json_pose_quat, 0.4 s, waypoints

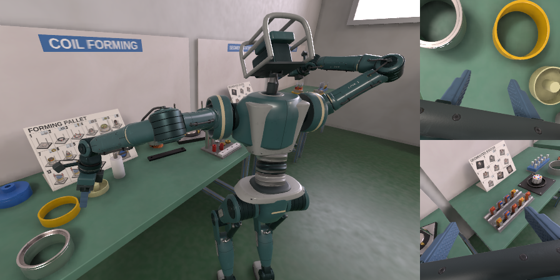R 402 -321 444, 89 0 -47, 1 -100 0, 110. L -52 727 102, -1 31 -95, 99 12 3, 63. Base. Camera -675 419 599, 88 -21 -43, -23 -97 2
{"right": {"position": [0.402, -0.321, 0.444], "rotation": [0.001, -0.856, -0.003, -0.517], "gripper": 0.110}, "left": {"position": [-0.052, 0.727, 0.102], "rotation": [0.110, -0.654, -0.740, -0.115], "gripper": 0.063}, "base": [0.000, 0.000, 0.000]}

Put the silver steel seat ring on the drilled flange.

{"right": {"position": [0.403, -0.321, 0.444]}, "left": {"position": [-0.194, 0.809, 0.094], "rotation": [0.110, -0.529, -0.838, -0.074]}}
